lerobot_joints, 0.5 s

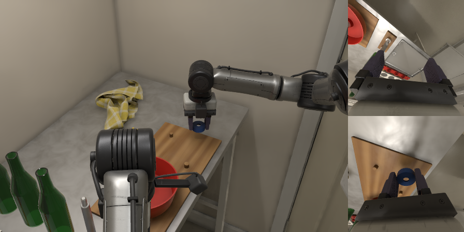R joints -25 50 29 104 55 -97 -98, 290 -595 72, 0 0 -100, -100 -2 0, 40. L joints 73 5 -71 98 75 -109 88, 444 -73 269, 0 0 -100, 0 100 0, 94. Torso joints 586. Camera 390 266 769, -2 -79 -61, -100 3 0
{"right_j1.pos": -24.5, "right_j2.pos": 50.0, "right_j3.pos": 29.1, "right_j4.pos": 104.0, "right_j5.pos": 54.7, "right_j6.pos": -96.8, "right_j7.pos": -97.8, "right_grip.pos": 43, "left_j1.pos": 73.3, "left_j2.pos": 4.9, "left_j3.pos": -71.5, "left_j4.pos": 98.0, "left_j5.pos": 75.1, "left_j6.pos": -108.6, "left_j7.pos": 88.0, "left_grip.pos": 100, "t1.pos": 586.2}

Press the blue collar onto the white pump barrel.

{"right_j1.pos": -20.9, "right_j2.pos": 53.8, "right_j3.pos": 24.3, "right_j4.pos": 108.9, "right_j5.pos": 57.6, "right_j6.pos": -99.5, "right_j7.pos": -89.2, "right_grip.pos": 1, "left_j1.pos": 73.3, "left_j2.pos": 4.8, "left_j3.pos": -71.5, "left_j4.pos": 97.9, "left_j5.pos": 75.1, "left_j6.pos": -108.5, "left_j7.pos": 88.0, "left_grip.pos": 100, "t1.pos": 586.3}
